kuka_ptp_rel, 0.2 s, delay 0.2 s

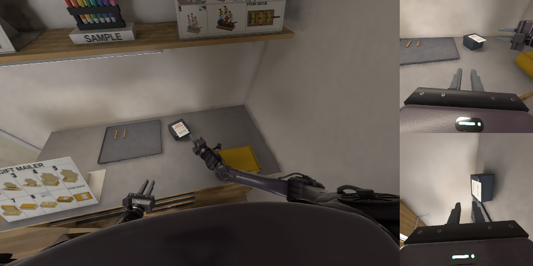R joints 18 29 -70 82 31 -5 -51, 557 -29 951, 88 43 -21, -19 -10 -98, 26. L joints -12 60 -73 111 57 -5 -143, 336 203 940, 90 -24 -37, -26 -97 0, 21. Torso joints 905. Base. Head -9 54. Camera 124 -10 1606, 57 -9 -81, -15 -99 0

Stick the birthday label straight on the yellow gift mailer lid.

R: PTP_REL {A1 -0.06, A2 0.06, A3 0.07, A4 0.39, A5 -0.01, A6 -0.24, A7 -0.21}
L: PTP_REL {A1 -0.19, A2 0.19, A3 0.25, A4 0.34, A5 -0.08, A6 -0.05, A7 -0.11}
SET_torso({t1 -19.2})
